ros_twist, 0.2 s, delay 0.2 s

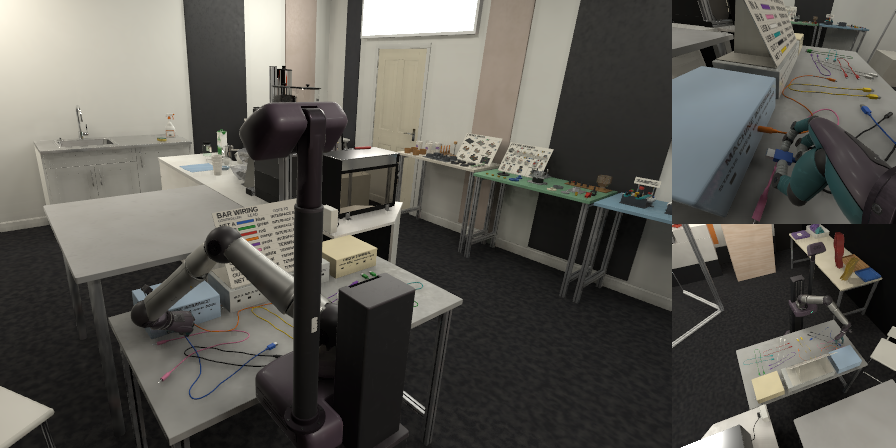R 635 198 45, 53 -5 -85, -7 -100 2, 4, tips 18 33 106, 22 59 109, 6 45 63, -10 43 56, -22 42 51. Base. Camera -643 564 901, 73 -59 -34, -61 -79 4

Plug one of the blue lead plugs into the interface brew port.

twist: {linear: {x: 0.000, y: 0.000, z: 0.000}, angular: {x: 0.00, y: 0.00, z: 0.00}}
gripper: {position: 0.000}
thumb: {thumb_x: 0.000, thumb_y: -0.033, thumb_z: 0.018}
index: {index_x: -0.003, index_y: 0.030, index_z: 0.020}
middle: {middle_x: 0.000, middle_y: 0.000, middle_z: 0.000}
ring: {ring_x: -0.004, ring_y: 0.006, ring_z: -0.005}
little: {little_x: 0.000, little_y: 0.000, little_z: 0.000}
cmd_vel: {linear: {x: 0.000, y: 0.000}, angular: {z: 0.00}}
